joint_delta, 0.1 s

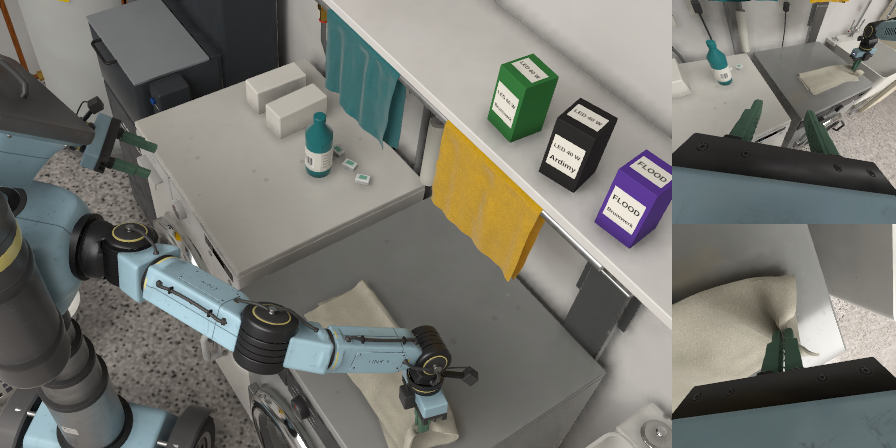R joints 71 120 -104 61 101 -69 1, -57 -820 50, -19 -10 -98, -86 -47 21, 4. L joints 73 6 -60 129 -124 70 31, 270 -170 297, 17 -88 -45, -99 -15 -7, 58. Torso joints 264. Camera -727 -746 1422, 63 11 -77, 21 -98 3

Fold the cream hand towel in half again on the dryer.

R502501495501500504504496
